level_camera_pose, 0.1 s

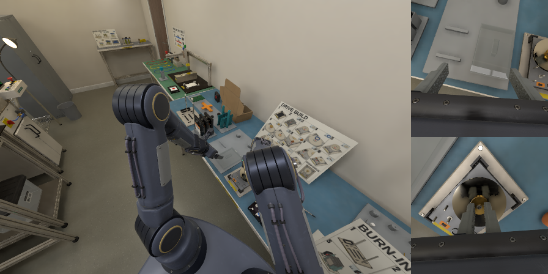R 243 679 391, 0 100 0, 99 0 -16, 14. L 51 610 485, 49 76 42, 65 0 -76, 101. Camera 736, 0 72 70, 100 0 0
R561670348500600500599500484014 L513653371549576542565500424101

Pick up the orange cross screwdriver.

R563666346500600500599500489048
